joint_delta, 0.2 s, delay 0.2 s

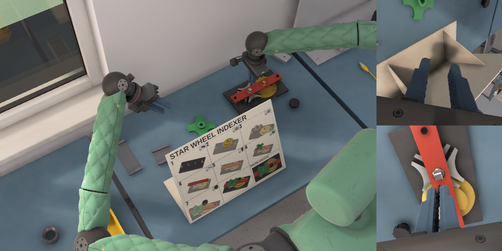R joints 93 50 -105 104 -92 77 -33, 774 -271 111, 0 -1 -100, 100 -6 0, 4. L joints 55 37 -41 99 -74 97 31, 752 131 249, -31 -64 -71, -29 -64 71, 26. Torso joints 730. Base. Camera -133 554 1647, 47 -27 -84, -52 -85 -1

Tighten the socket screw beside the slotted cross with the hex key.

R491453499497497489242496 L496501499500498498497500 T505 B500500500
